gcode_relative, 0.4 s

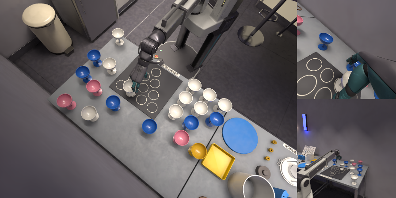R 740 378 167, -1 4 -100, 90 44 1, 93, tips 15 -10 122, 24 103 119, 6 105 123, -8 31 78, -18 32 70. Base. Camera 940 718 981, -22 -27 -94, -85 52 5

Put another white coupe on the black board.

G91 G1 X-72.7 Y62.2 Z1.4 A-0.6 B-0.3 C4.7 S93.1
